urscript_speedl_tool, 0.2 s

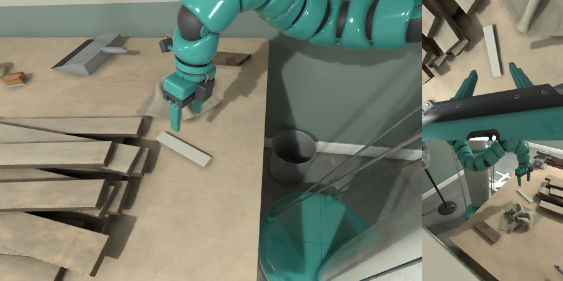R -92 370 364, -26 97 -3, 55 18 82, 70. Camera 1318, -7 79 61, 100 9 0

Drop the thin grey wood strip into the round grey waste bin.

speedl(in_tool([-0.020, 0.020, 0.094, 0.00, 0.00, 0.00]), a=5)
rq_move(93)
